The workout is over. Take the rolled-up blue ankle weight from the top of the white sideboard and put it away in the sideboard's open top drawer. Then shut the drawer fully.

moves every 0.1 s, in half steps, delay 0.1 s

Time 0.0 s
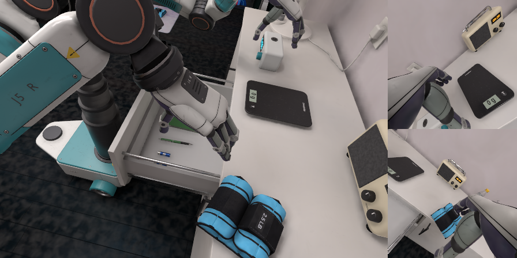C552 R508577303501600499598499481093t515490622i521603619m504605623r487605619l472601598e419570278 L568579397500600500402500521093t515510622i521397619m504395623r487394619l472399598e518591453

hold
R507506494499504496500t500503501i500498501m500499500r500499500l500499500
R517518487495512489500t500508501i500496501m500498500r500498500l500498501
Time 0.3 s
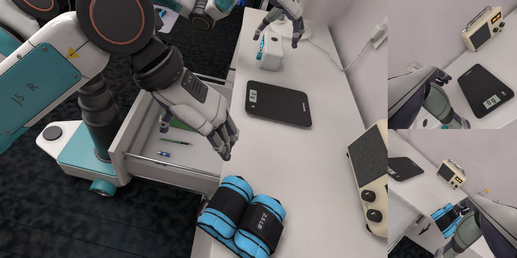C552 R508577303501600499598499481093t515490622i521603619m504605623r487605619l472601598e419570278 L568579397500600500402500521093t515510622i521397619m504395623r487394619l472399598e518591453

R530530480494516483500t500501500i500499500m501500500
R541538475491520482500t500508501i500496501m500497500r500497500l500498501 L498498500
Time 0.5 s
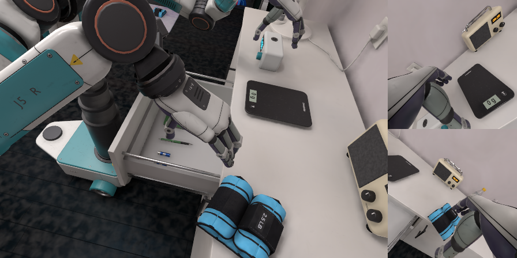C552 R511580301506600497597493475093t515495623i521601620m504604623r487604620l472600599e418569278 L568579397500600500402500521093t515510622i521397619m504395623r487394619l472399598e518591453

R547544474491522480500t500498499i500502500m500498500r500499500l500501500
R550546475490522478500t500499500m500499500r500498500l500499501
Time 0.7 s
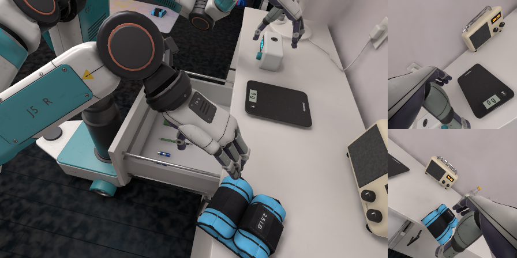C552 R516584298513599493594486468090t515496623i521600620m504603623r488602620l472599600e417571278 L568579397500600500402500521093t515510622i521397619m504395623r487394619l472399598e518591453

R543546475490522478500t500509501i500497501m500497501r500498500l500498501
R535546477490524478500t500500499i500501500m500498500r500499500l500501500
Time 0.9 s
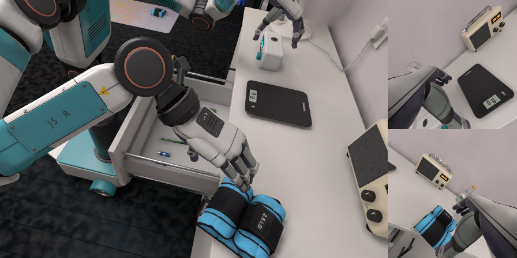C552 R523591294522597487588475460091t515496623i521601620m504602623r488601620l472599600e419577279 L568579397500600500402500521093t515510622i521397619m504395623r487394619l472399598e518591453

R526546481493522479500t500501499i500498501m500496500r500497500l500499500
R520544489494516483500t500498499i500499500m500500499r500498500l500499501
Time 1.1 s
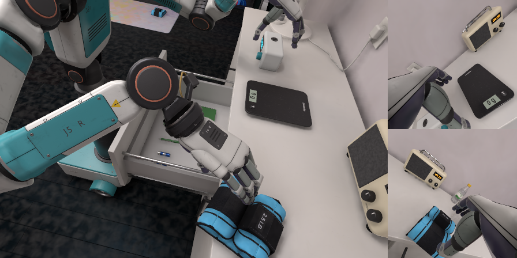C552 R526596292528594482582467453087t515498622i521600620m504600623r488600620l471599600e420581280 L568579397500600500402500521093t515510622i521397619m504395623r487394619l472399598e518591453

R513542493495510489500t501513501i500491502m500496500
R505540497t500499500i500498501m500499500l500501500
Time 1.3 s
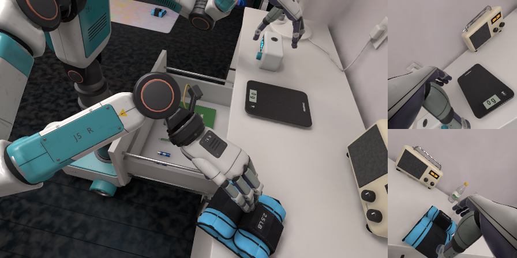C552 R528601291531593479578462450084t515500623i521598621m504599623r488598620l472598601e420585281 L568579397500600500402500521093t515510622i521397619m504395623r487394619l472399598e518591453

R500528498t500506500i500499500m500497500l500499500
Rt500495499i500501500r500498500l500498501
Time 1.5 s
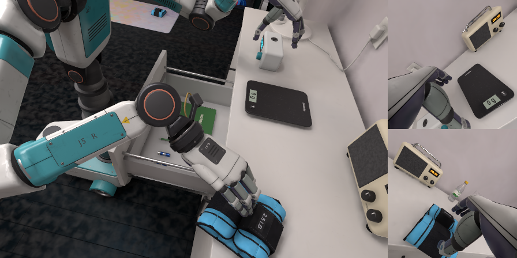C552 R528604290532593479578462450079t515503623i521595621m504598623r488598620l471598600e419586282 L568579397500600500402500521093t515510622i521397619m504395623r487394619l472399598e518591453

R500500500t500495499i500501500m500501500r500500499l500499501
Ri500501500r500501500
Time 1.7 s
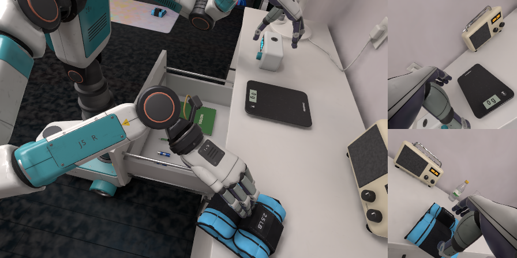C552 R528604290532592479578462450081t515501622i521596621m504597623r488597620l471596601e419586282 L568579397500600500402500521093t515510622i521397619m504395623r487394619l472399598e518591453

Rr500501500
R498510500t500499500
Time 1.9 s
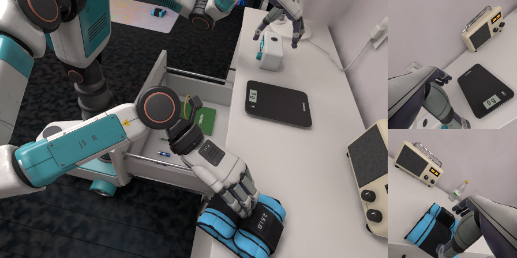C552 R528604290532592479578462450085t515497622i521597621m504598623r488599619l471597601e419586282 L568579397500600500402500521093t515510622i521397619m504395623r487394619l472399598e518591453

R499526502
R500540500
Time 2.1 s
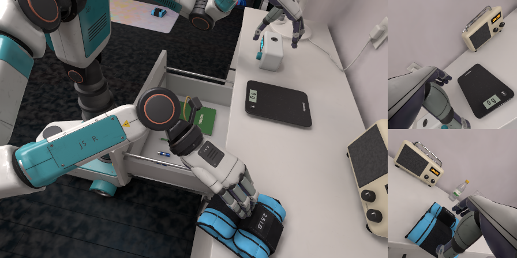C552 R528607291532593479578462450086t515497622i521597621m504598623r488598619l471597601e418587282 L568579397500600500402500521093t515510622i521397619m504395623r487394619l472399598e518591453

R502546500
R500544500
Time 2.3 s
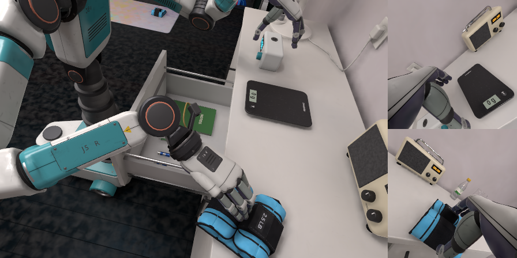C552 R528613290532593479578462450086t515497622i521597621m504598623r488598619l471597601e418589283 L568579397500600500402500521093t515510622i521397619m504395623r487394619l472399598e518591453

R498536499
R498532500
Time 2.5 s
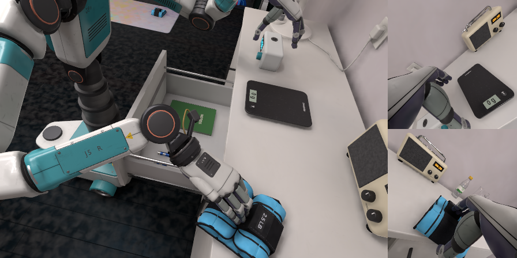C552 R528616290532593479578462450085t515497622i521597621m504598623r488598619l471597601e417590283 L568579397500600500402500521093t515510622i521397619m504395623r487394619l472399598e518591453

R500528502
R502520500
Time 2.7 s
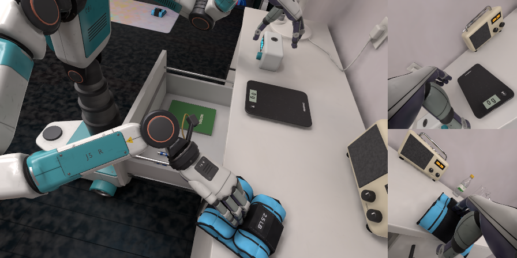C552 R528620290532592479578462450086t515497622i521598621m504599623r488598619l471597601e417592284 L568579397500600500402500521093t515510622i521397619m504395623r487394619l472399598e518591453

Rm500499500
hold
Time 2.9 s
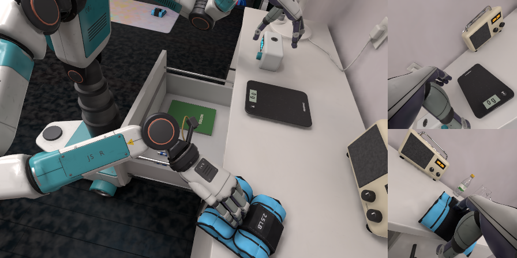C552 R528620290532592478578461450086t515497622i521598621m504598623r488598619l471597601e416593284 L568579397500600500402500521093t515510622i521397619m504395623r487394619l472399598e518591453

R498506500500500502500
Rt500504500i499500500r500496500l501497501
Rt500505500i500499500r500495500l501496502
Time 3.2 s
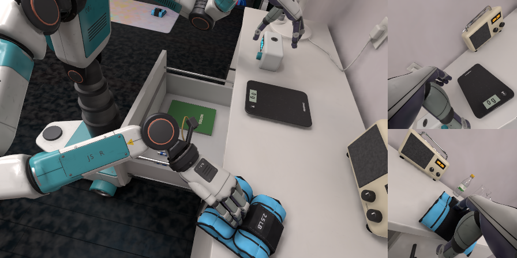C552 R528621290532592478578461451086t515498622i521599621m504599623r488598619l472596601e416593284 L568579397500600500402500521093t515510622i521397619m504395623r487394619l472399598e518591453

Ri500499500r499500500l501497501
Rt500504500i500501500r500501500
